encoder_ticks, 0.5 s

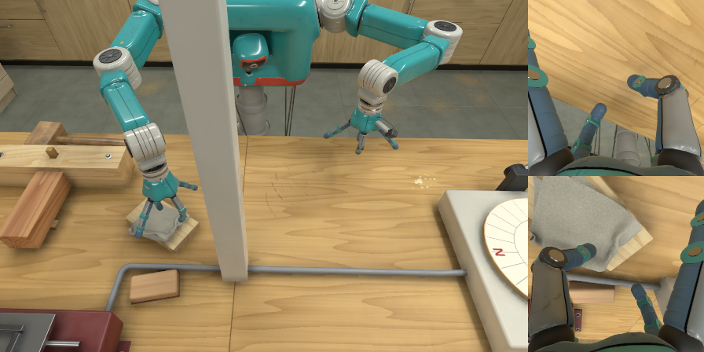R joints 82 28 -67 46 82 -81 -24, 642 -168 944, 14 6 -99, 52 84 13, 60, tips 0 -37 123, 93 0 112, 0 36 123, -96 0 109. L joints 61 73 -53 113 -90 93 39, 421 332 979, 0 1 -100, 97 -22 0, 38, tips 0 26 123, 96 0 109, 0 -26 123, -95 0 110. Torso joints 455. Camera 1118 84 1642, -65 -2 -76, -3 100 0
2984,2365,1284,2573,2978,1131,1773,60,0,-37,123,93,0,112,0,36,123,-96,0,109,2746,2884,1443,3330,1023,3110,2490,38,0,26,123,96,0,109,0,-26,123,-95,0,110,455

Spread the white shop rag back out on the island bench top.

2990,2482,1279,2710,3033,1007,1794,61,0,-37,123,95,0,109,0,37,123,-96,0,108,2743,2883,1442,3329,1020,3107,2489,39,0,25,123,95,0,109,0,-26,123,-97,0,108,458
